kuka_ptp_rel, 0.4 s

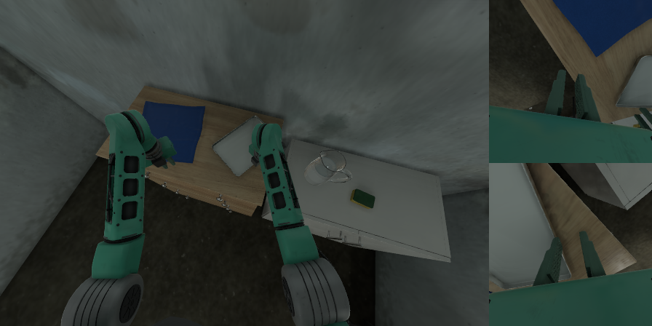R joints -27 15 54 21 145 110 24, 519 26 165, -1 0 -100, -55 -84 0, 32. L joints 17 -41 87 62 127 139 -25, 388 355 255, 0 0 -100, 71 -71 0, 18. Torso joints 440. Base. Head 17 68. Camera 254 17 838, 36 11 -93, 29 -96 0

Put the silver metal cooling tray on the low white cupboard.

R: PTP_REL {A1 0.02, A2 0.55, A3 -1.62, A4 -0.02, A5 0.78, A6 -1.55, A7 0.74}
L: PTP_REL {A1 0.01, A2 0.01, A3 0.05, A4 -0.04, A5 -0.05, A6 0.04, A7 -0.05}
